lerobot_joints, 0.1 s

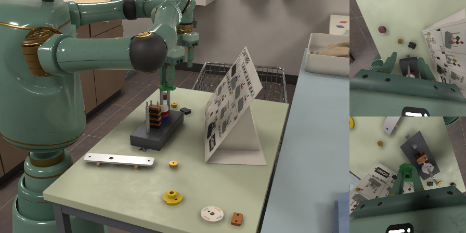R joints 108 42 -88 116 -119 116 2, 424 -160 224, 0 -1 -100, -55 83 0, 23. L joints 99 21 -82 81 131 -121 -45, 544 92 201, 0 0 -100, 56 -83 0, 56. Torso joints 303. Base. Camera 189 -1278 662, 20 87 -44, 97 -23 0
{"right_j1.pos": 108.2, "right_j2.pos": 41.8, "right_j3.pos": -88.0, "right_j4.pos": 116.2, "right_j5.pos": -118.6, "right_j6.pos": 116.3, "right_j7.pos": 2.4, "right_grip.pos": 21, "left_j1.pos": 99.4, "left_j2.pos": 20.8, "left_j3.pos": -82.5, "left_j4.pos": 80.7, "left_j5.pos": 131.0, "left_j6.pos": -120.8, "left_j7.pos": -44.6, "left_grip.pos": 51, "t1.pos": 303.4, "forward.pos": 0.0, "left.pos": 0.0, "turn_left.pos": 0.0}

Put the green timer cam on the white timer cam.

{"right_j1.pos": 108.0, "right_j2.pos": 35.3, "right_j3.pos": -88.0, "right_j4.pos": 113.9, "right_j5.pos": -117.9, "right_j6.pos": 114.5, "right_j7.pos": -1.8, "right_grip.pos": 11, "left_j1.pos": 99.4, "left_j2.pos": 20.8, "left_j3.pos": -82.4, "left_j4.pos": 80.8, "left_j5.pos": 131.0, "left_j6.pos": -120.7, "left_j7.pos": -44.6, "left_grip.pos": 51, "t1.pos": 303.4, "forward.pos": 0.1, "left.pos": 0.0, "turn_left.pos": 0.0}
